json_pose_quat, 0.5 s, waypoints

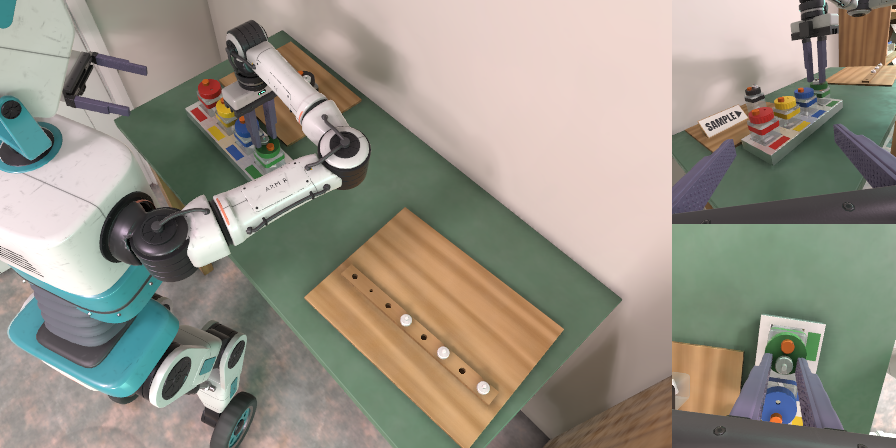R 451 -153 114, 0 0 -100, -91 42 0, 31. L 444 202 118, 33 -92 -21, -94 -33 0, 128. Base. Camera -199 -640 996, 48 23 -84, 43 -90 0
{"right": {"position": [0.451, -0.153, 0.114], "rotation": [0.001, -0.538, 0.843, 0.000], "gripper": 0.031}, "left": {"position": [0.444, 0.202, 0.118], "rotation": [0.363, 0.635, -0.448, 0.514], "gripper": 0.128}, "base": [0.000, 0.000, 0.000]}

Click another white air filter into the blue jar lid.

{"right": {"position": [0.437, -0.177, 0.136], "rotation": [0.001, -0.537, 0.843, -0.002]}, "left": {"position": [0.444, 0.203, 0.118]}, "base": [0.000, 0.000, 0.001]}
